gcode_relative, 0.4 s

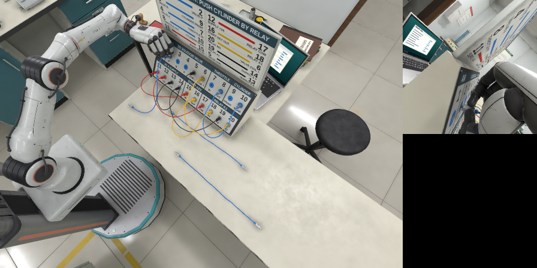R 795 15 173, -2 -58 -81, 36 -77 54, 0, tips 23 53 155, 26 80 157, 9 64 88, -14 62 79, -32 59 72. Base. Camera 399 -587 892, 24 26 -93, 65 -76 -5

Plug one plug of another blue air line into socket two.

G91 G1 X2.1 Y0.1 Z-2.5
